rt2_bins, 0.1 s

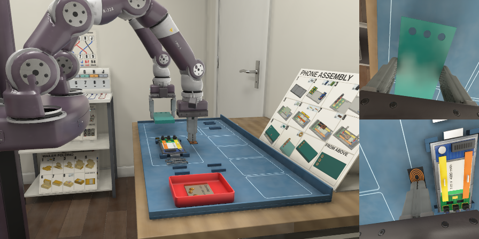R 482 -18 51, 0 2 -100, -100 1 0, 1. L 415 227 77, 0 0 -100, 100 -1 0, 75. Base. Camera 274 -927 324, 18 96 -22, 98 -18 -1

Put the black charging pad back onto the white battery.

0 119 131 128 127 128 126 254 128 128 128 128 128 128 78 128 128 128
